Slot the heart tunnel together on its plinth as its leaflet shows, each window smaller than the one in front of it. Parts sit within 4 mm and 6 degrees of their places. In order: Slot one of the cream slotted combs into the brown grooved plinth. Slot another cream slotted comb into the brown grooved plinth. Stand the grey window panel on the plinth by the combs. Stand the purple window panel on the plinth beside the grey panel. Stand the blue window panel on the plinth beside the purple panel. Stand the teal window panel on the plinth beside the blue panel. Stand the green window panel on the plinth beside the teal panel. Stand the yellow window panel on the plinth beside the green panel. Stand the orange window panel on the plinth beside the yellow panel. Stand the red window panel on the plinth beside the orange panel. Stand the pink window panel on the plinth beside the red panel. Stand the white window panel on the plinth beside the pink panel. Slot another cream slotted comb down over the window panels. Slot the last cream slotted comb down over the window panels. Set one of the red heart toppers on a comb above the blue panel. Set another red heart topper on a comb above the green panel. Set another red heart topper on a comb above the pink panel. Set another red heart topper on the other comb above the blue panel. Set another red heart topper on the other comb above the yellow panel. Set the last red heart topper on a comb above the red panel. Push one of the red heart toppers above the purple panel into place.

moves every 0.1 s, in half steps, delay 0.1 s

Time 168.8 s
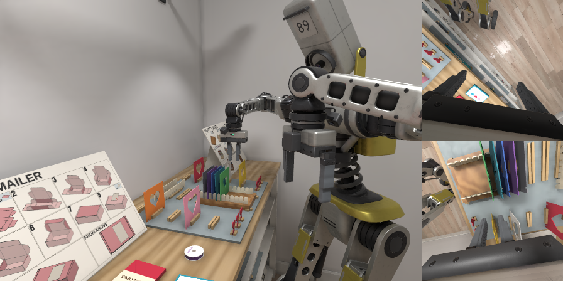C510 R526572526500600500406500535024e570511580 L549551377500600500527500404110e598513326

R538502570e597472499
R538504566
R533516562
R528532555
R515544533
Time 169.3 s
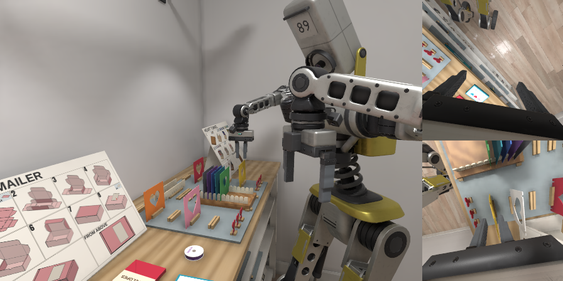C510 R536576545500600500406500535024e597502578 L549551377500600500527500404110e598513326

R506548511
R501540503
R502528501
R502518501
R500512500
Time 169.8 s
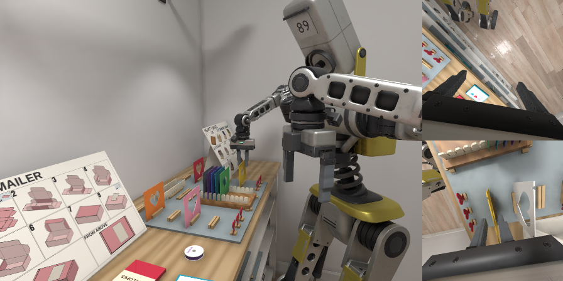C510 R537586547500600500406500535024e595502579 L549551377500600500527500404110e598513326

hold
hold
hold
R500500500500500500476
hold
hold
